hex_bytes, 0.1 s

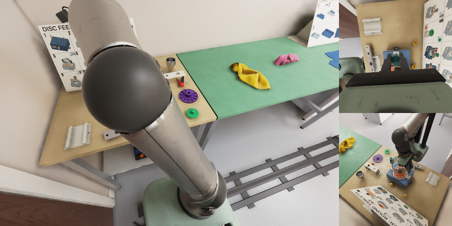R -258 284 432, -33 94 -10, -30 0 95, 21. Base. Camera 485, 0 79 62, 100 0 0

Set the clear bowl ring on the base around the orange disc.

80280481F800800800FFF800800800
